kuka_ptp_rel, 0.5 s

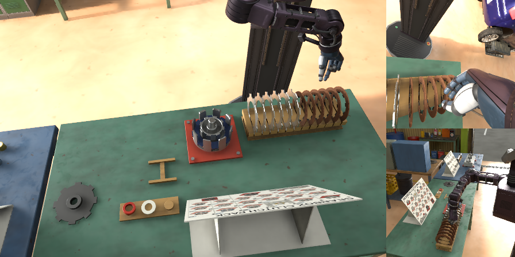R joints 88 4 -101 101 85 -62 -56, 390 138 208, 52 -1 -85, -73 51 -45, 11, tips 13 28 104, 20 51 105, 5 51 105, -9 34 55, -18 33 50. Torso joints 803. Base. Camera 1153 -117 912, -56 -17 -81, -20 98 -6

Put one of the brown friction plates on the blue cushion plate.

PTP_REL {A1 -4.01, A2 -6.45, A3 4.64, A4 -12.08, A5 3.94, A6 -1.40, A7 11.83}
GRIP(10.9)
